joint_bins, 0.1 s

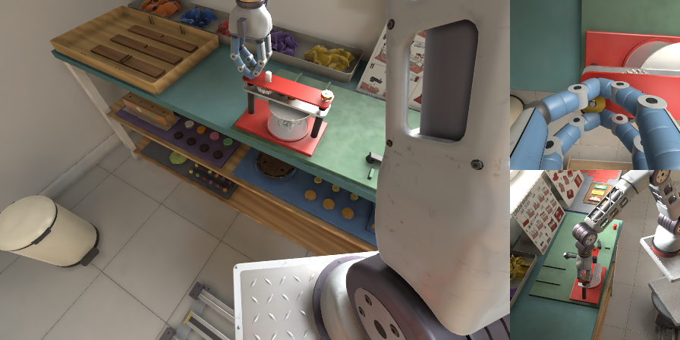R joints -15 29 96 0 55 134, 853 146 178, 0 0 -100, -48 -88 0, 0, tips 20 0 142, 18 5 146, -18 7 146, -18 0 143. Torso joints 355. Head -5 56. Camera 301 184 534, 55 -5 -83, -9 -100 0

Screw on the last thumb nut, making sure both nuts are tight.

128 127 129 127 126 130 0 128 128 128 128 128 128 128 128 128 128 128 128 128 128 128
